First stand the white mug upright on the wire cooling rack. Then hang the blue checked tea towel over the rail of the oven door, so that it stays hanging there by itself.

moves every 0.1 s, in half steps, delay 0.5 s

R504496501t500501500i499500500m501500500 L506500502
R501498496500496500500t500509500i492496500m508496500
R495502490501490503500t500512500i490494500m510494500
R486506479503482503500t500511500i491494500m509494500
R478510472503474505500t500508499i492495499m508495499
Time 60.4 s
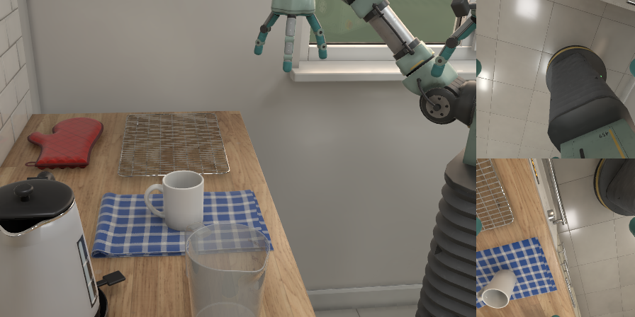C525 R531573538500600500579500439142t500418647i571541647m429541647e571539591 L602559454500600500420500561142t500582647i571459647m429459647e662535467

R470512463504466506500t500506500i497498500m503498500
R467516460504462506500i497498500m503498500
R464516457504458508500t500501501i491495501m509495501
R464516455504458508500t500498500i499499500m501499500
R464516455504458508500t500503500i494497500m506497500
R464516455504458508500t500501499i503502499m497502499
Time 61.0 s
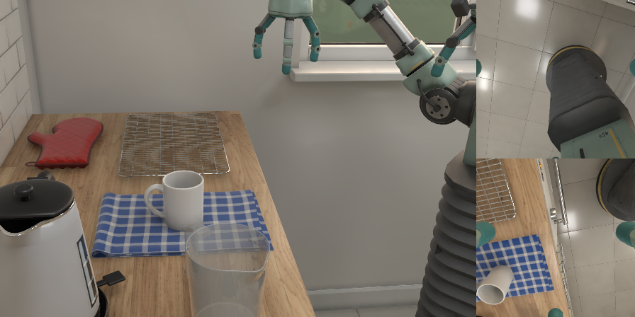C525 R529575535499600501585502447121t500431647i559534647m441534647e570539587 L602559455500600500420500561142t500582647i571459647m429459647e662535467

R464516457504458508500
R464516457504458508500
R464516457504458508500
R464516455504458508500i501501500m499501500
R464518457504458508500e477522446
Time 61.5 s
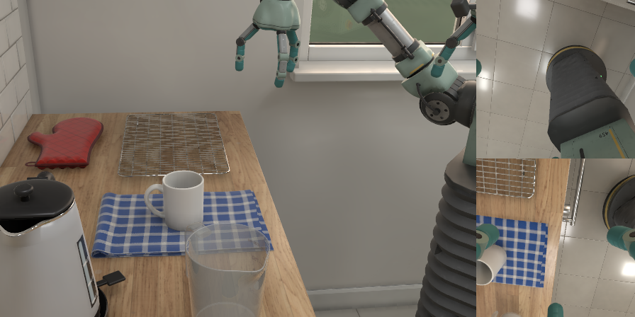C525 R521578526494600503596507473110t500434647i553531647m447531647e566539577 L602559454500600500420500561142t500582647i571459647m429459647e662535467

R464518457504458508500e477524448
R463520459504458508500e479526449
R465520457506458508500e483524448
R467522458506458508500
R467524460504458508500
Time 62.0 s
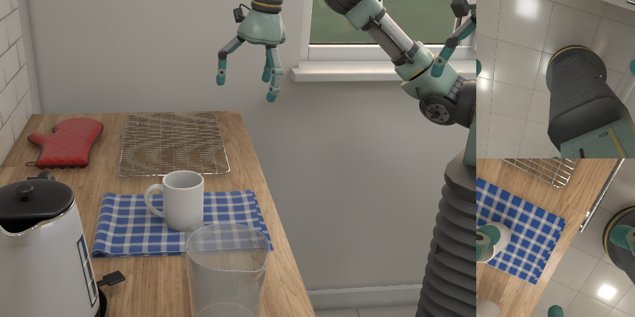C525 R512583516488599504599512505113t500435646i555532646m445532646e563541566 L602559454500600500420500561142t500582647i571459647m429459647e662535467

R465526459502458507500
R464530457502458507500
R462532454499458508500
R462536454498458508500
R460538455497458510500
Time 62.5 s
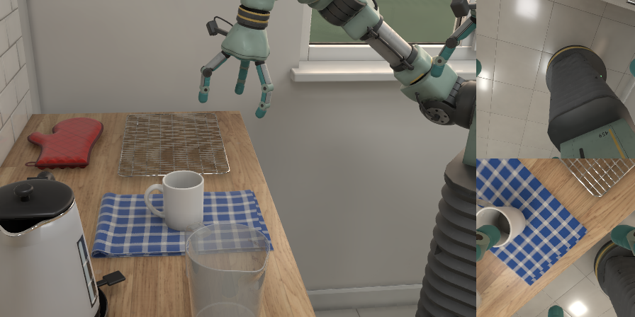C525 R502588505481598503590516540114t500435646i556533647m444533647e559546555 L602559454500600500420500561142t500582647i571459647m429459647e662535467

R462540456497458510500
R463540459498460508500
R468538462498464508500
R474532469498470506500
R483524476498476506500
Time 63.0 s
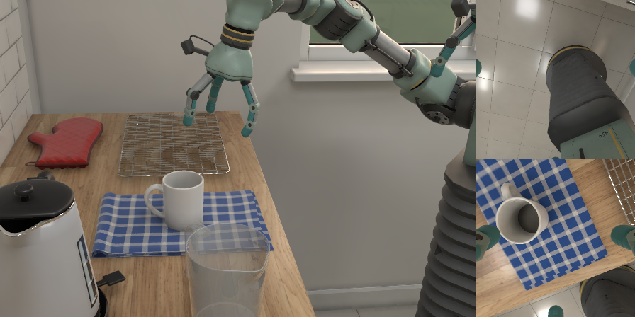C525 R493596495476597497571520567114t500435646i556533647m444533647e556552547 L602559454500600500420500561142t500582647i571459647m429459647e662535467

R490514486499484504500
hold
hold
R506498502
hold
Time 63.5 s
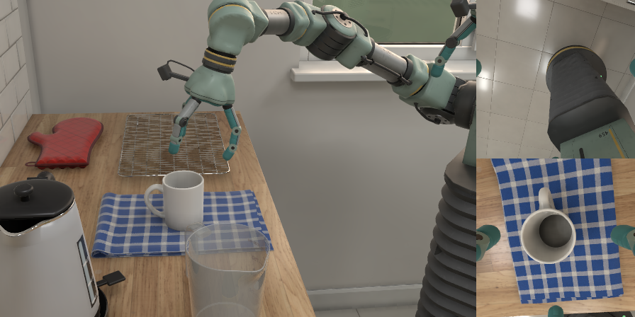C525 R484605486473596488548524585114t500435646i556533647m444533647e552561539 L602559454500600500420500561142t500582647i571459647m429459647e662535467

Rt500502500i499499500m501499500
R503510499t500506500i496497500m504497500
R497528495
R494552492i495497500m505497500
R490568491i495497500m505498500
R492574491i495498500m505498500
